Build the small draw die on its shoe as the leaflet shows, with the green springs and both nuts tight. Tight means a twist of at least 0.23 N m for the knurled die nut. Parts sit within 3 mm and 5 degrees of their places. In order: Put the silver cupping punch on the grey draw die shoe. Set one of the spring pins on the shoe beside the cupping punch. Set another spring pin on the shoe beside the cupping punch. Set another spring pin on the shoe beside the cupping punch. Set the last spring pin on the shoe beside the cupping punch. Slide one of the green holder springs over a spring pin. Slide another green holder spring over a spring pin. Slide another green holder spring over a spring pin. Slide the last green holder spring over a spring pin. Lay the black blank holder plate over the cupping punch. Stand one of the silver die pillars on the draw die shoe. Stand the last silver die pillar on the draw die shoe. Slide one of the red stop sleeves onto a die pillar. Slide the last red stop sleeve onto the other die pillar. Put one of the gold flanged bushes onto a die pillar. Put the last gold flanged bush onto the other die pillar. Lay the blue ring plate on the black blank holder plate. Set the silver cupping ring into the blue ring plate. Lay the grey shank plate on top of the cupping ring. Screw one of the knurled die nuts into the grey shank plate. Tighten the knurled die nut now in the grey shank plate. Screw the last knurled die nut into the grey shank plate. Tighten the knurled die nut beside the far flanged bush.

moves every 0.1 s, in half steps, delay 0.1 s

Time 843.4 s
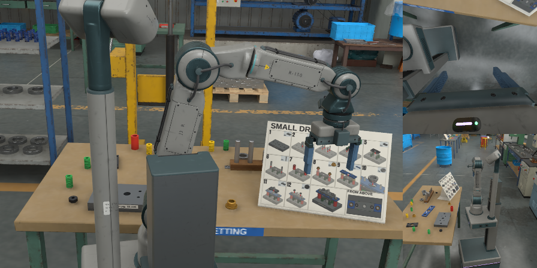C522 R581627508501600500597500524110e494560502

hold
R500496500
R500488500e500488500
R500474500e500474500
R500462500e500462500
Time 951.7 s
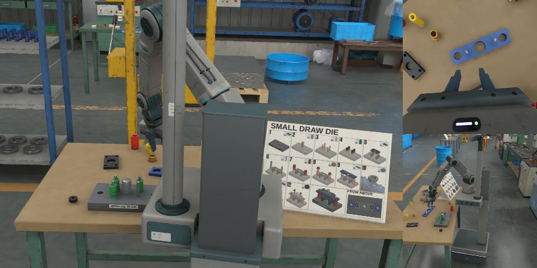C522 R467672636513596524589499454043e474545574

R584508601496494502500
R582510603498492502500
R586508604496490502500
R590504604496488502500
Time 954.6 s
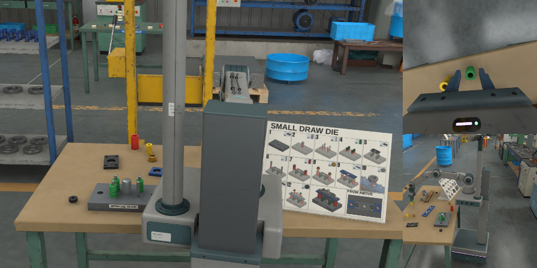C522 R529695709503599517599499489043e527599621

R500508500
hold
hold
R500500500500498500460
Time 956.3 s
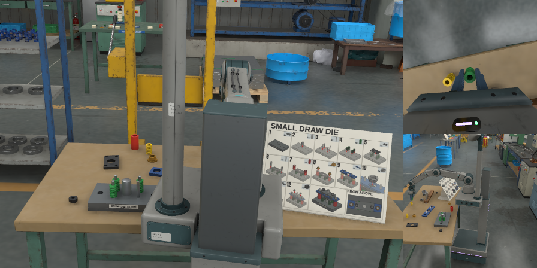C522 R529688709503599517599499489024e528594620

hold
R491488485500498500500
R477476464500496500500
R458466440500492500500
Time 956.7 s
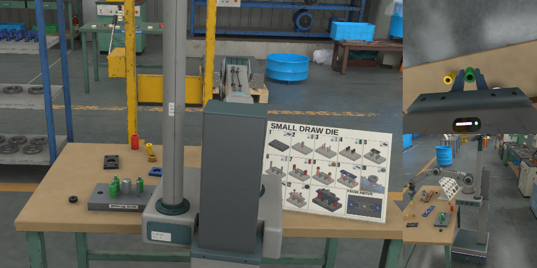C522 R527686706502599517600499490024e527587619

R446468421500488500500
R441476411500488500500
R439482405498488500500
R437484405498486500500
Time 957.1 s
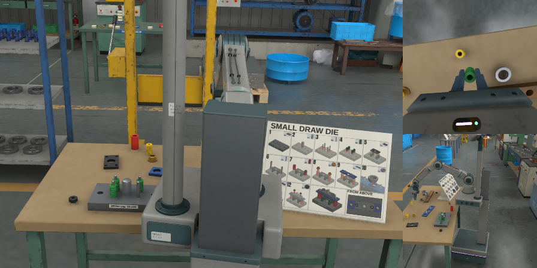C522 R517681690501598518600499498024e523571613

R437484407498486500500
R435484408498488500500
R433484408498488500500
R435482408500488500500
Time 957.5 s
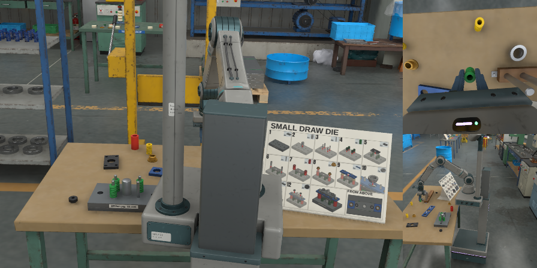C522 R502677668499598517600499508024e514554602

R437480409500488500500
R439484409498488500500
R439490409498488500500
R437490405500490500500
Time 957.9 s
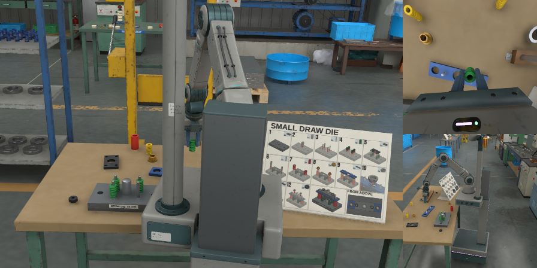C522 R489674649498598517598499517024e506545592

R433488404500490500500
R437486404500490500500
R441486405498488500500
R441486405498488500500
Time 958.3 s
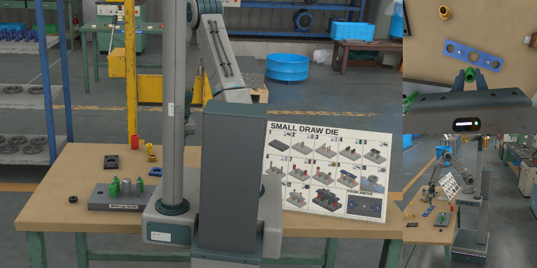C522 R476671628496598517597499525024e497538581

R439488403500490500500
R437488402500490500500
R435486406500490500500
R437486409500490500500
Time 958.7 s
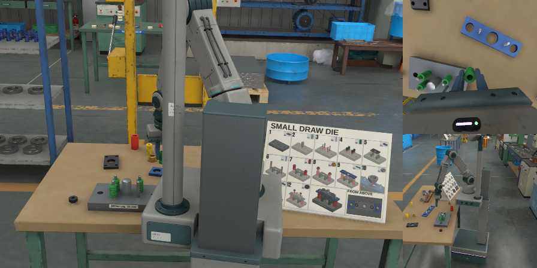C522 R464669610495598517595499531024e490534571

R439488411498490500500
R444490419498492500500
R451496430500492500500
R463510447500494500500
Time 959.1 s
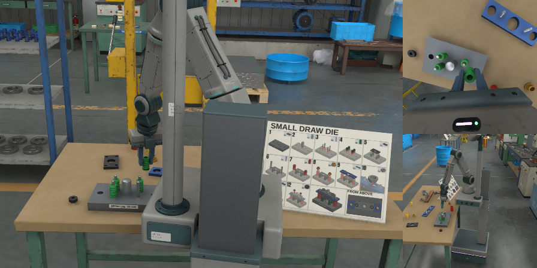C522 R451667591494598516592499538024e481531554

R472522462500496500500
R486524481
R495518492
R500508498
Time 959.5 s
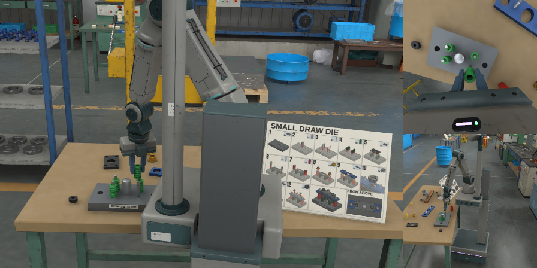C522 R447671586494598516592499540024e476533552

hold
hold
R500506500500498500500
R500512500
R500514502
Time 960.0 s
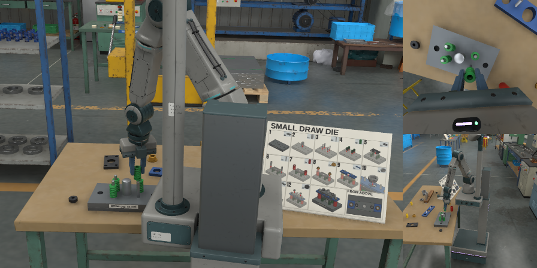C522 R447673585494598516591499540024e474534553

R500512502
R502510500
R502510500
R502516500
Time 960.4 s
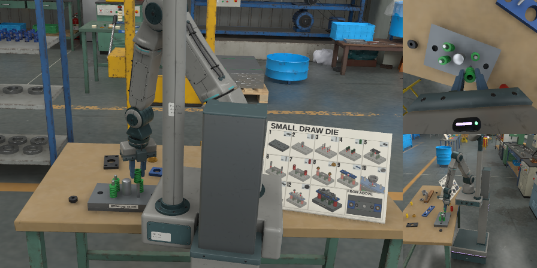C522 R447675586494598516591499540024e472536554

R500522500
R500530502
R502536502
R504536500
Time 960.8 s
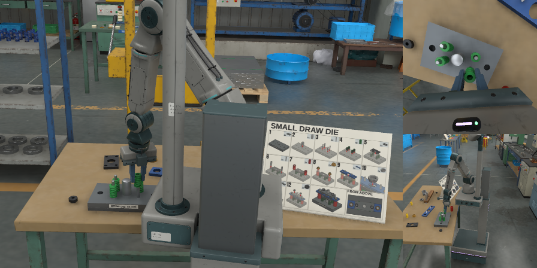C522 R447681586494598516591499540024e467541557

R502532500
R502524500
R502520498
R500516498
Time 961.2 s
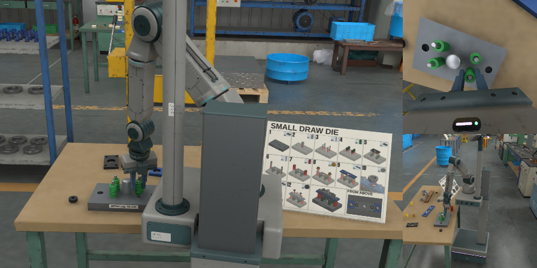C522 R448687586494598516591499540024e463545560

R500512498
hold
hold
hold
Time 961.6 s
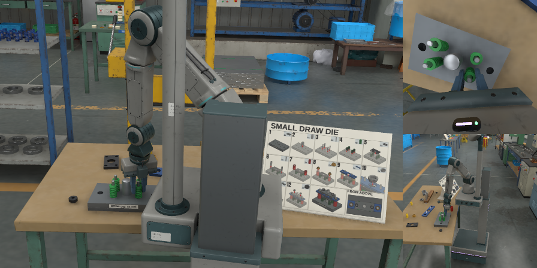C522 R448689586494598516591499540024e462547560

R500500500500500500514
R500500500500500500510
hold
hold
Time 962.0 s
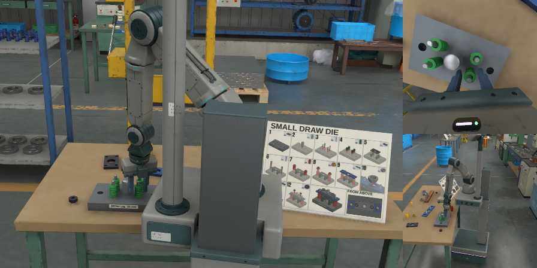C522 R448689586494598516591499540034e462547560

hold
hold
R502478498
R502456498
R502440498
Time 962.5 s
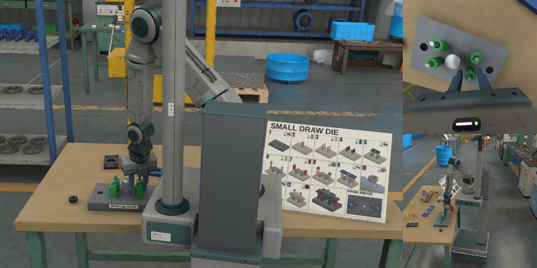C522 R448686585494598516591499540034e463545559

R500438502
R492450521500502500500
R482466546500504500500
R465484576500508500500
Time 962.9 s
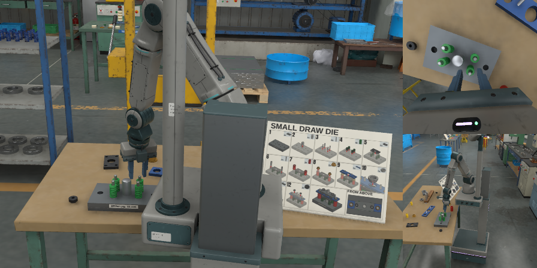C522 R446674590494598516592499539034e473536556

R453496595500510500540
R449504599500510500540e491536559
R451508601500510500530e490542561
R453512603500510500500e485548558
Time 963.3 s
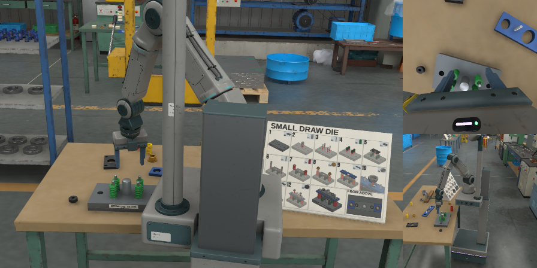C522 R436674610495599517595499532078e471543568

R453516603500510500500
R453518599500508502500
R455516599500508502500
R455516601500508502500
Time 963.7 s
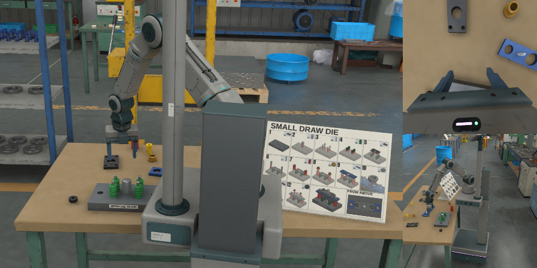C522 R426678631496599516597499526078e468555579

R453518601502508500500
R451514599502508500500
R455508597502508500500
R460510588500508502500
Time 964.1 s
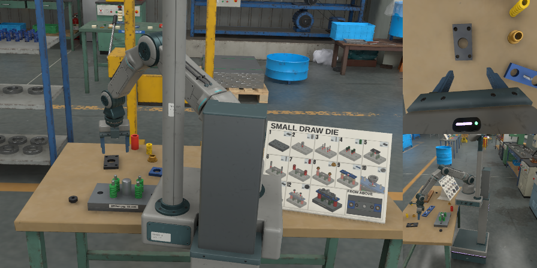C522 R416681652498599517598499520078e464572589

R467520575500506502500
R477532554502504502500
R483536534502504502500
R492530517
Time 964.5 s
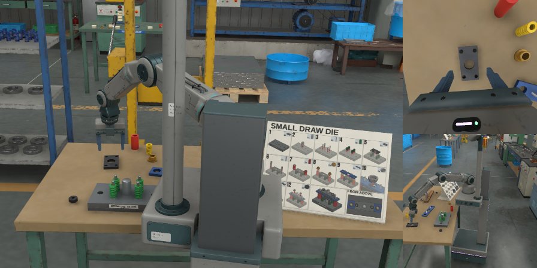C522 R411686664498599517599499517078e462586595

R497520506
R500508502
hold
hold
R502514500
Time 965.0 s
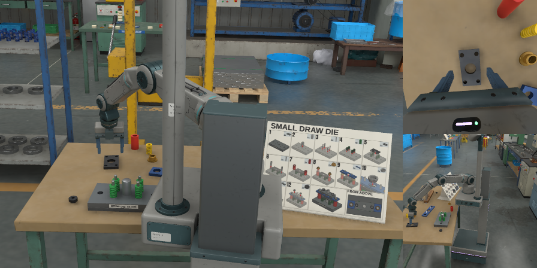C522 R410689665498599517599500516078e462592596

R502530502
R502540502
R500538502
R502530500
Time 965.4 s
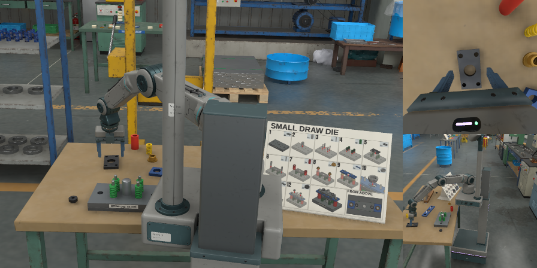C522 R410696666498599517599500516078e461597597

R502524500
R502516500
R500510500
R498504500
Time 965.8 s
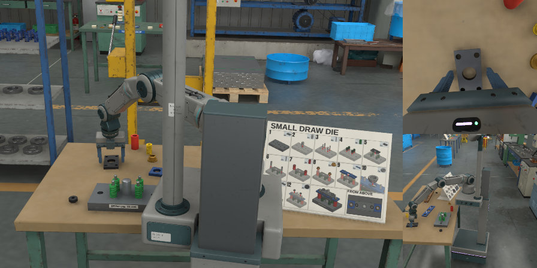C522 R410700666498599517599500516078e461600597

hold
hold
R500498500500500500460
R500498500500500500460
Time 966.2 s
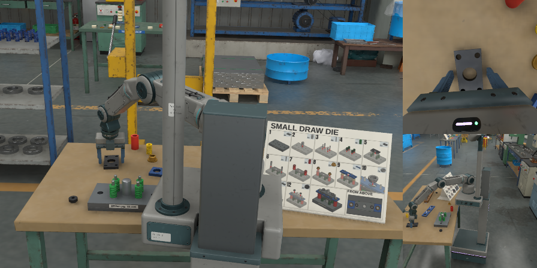C522 R410701666498599517599500516078e461601598

R500500500500500500460
R502500500500498500490
R502500500500498500490
R502500500500500500490
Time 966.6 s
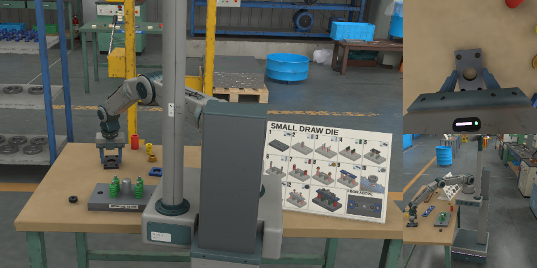C522 R410701666498599517599500516058e461601598

hold
hold
R500500500
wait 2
R500492500
R500482498
R500464500
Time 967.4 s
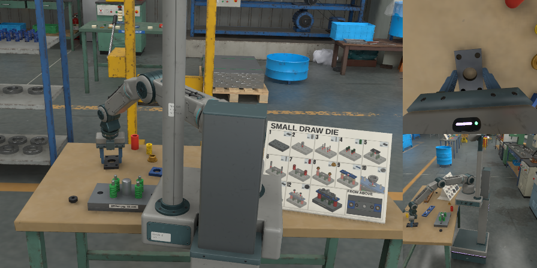C522 R410700666498599517599499516058e461600597

R500454500
R502458500
R500470500
R500482498
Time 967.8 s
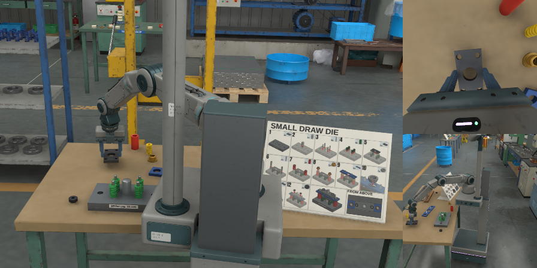C522 R410692666498599517599500516058e462594597

hold
hold
hold
R505486487500492500500
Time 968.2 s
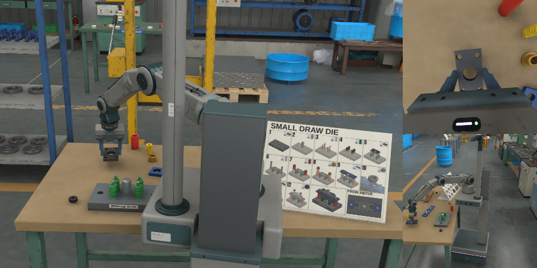C522 R410692666498599517599500516058e462593597

R510476475500482500500
R516468456500468500500
R522468438500456500500
R525468421500446500500
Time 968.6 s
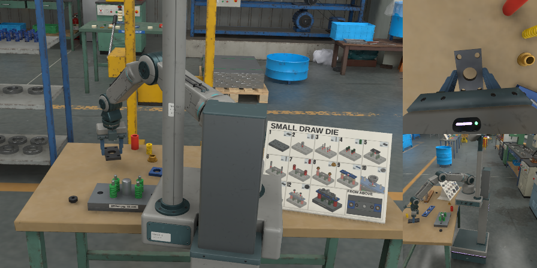C522 R413687657494598516593500537058e465579594

R528470411500440500500
R533468406500438498500
R539464400498438498500
R540462392498438498500
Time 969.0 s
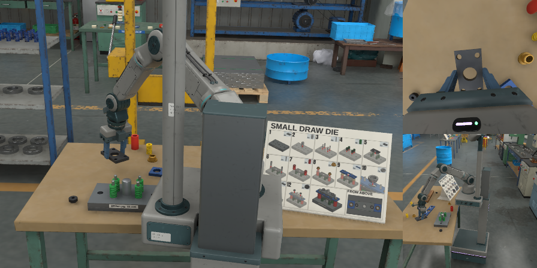C522 R419682640489598513571499570058e471565592

R541466386500440500500
R541470378500442500500
R539472376498448498500
R536470386498456498500
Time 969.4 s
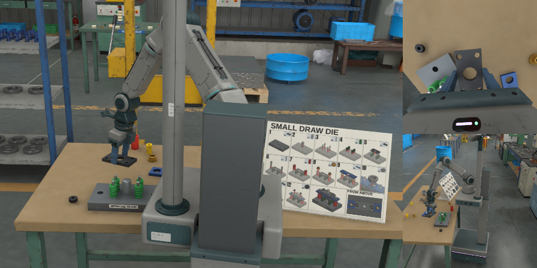C522 R429674613484599506531499595058e484547584

R535470402498462500500
R532478417500468500500
R528490431500476500500
R519506448498482498500
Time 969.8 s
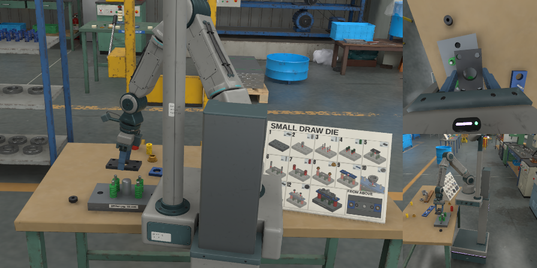C522 R437670595483598503507499600058e489539577

R515518466498488498500
R509520485
R503514494500498500500
hold
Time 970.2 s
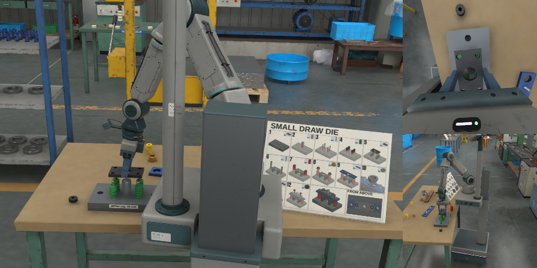C522 R438674590484599501502500600058e487540577

R502500500
hold
hold
R500504502
R500510504
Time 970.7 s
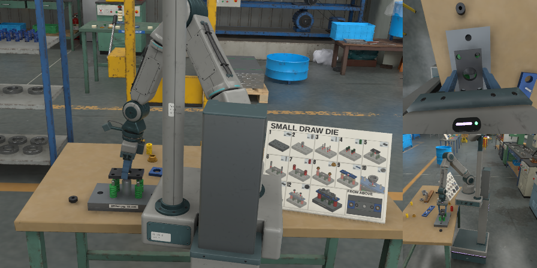C522 R438675590484599501501499600058e486541578

R500510502
R500508500
R500508498
R498510498
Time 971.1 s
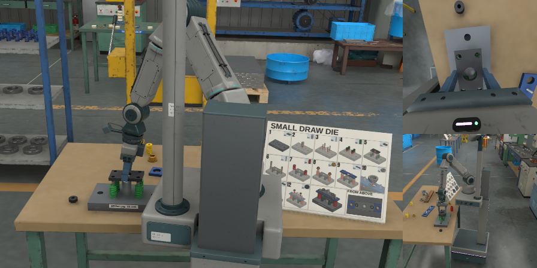C522 R438677591484599501501500600058e485542579

R500512500
R502512500
R502512500
R500508500
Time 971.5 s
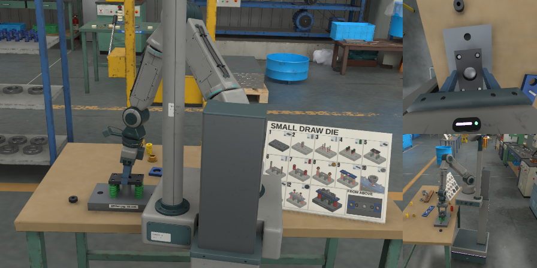C522 R438681591484599501501500600058e482544580

hold
R502498500
hold
hold
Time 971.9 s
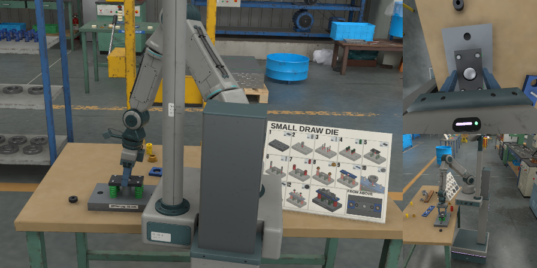C522 R438682591483599501501500600058e482545580

R500502498500500500514
R500502500500500500512
R502500500
hold
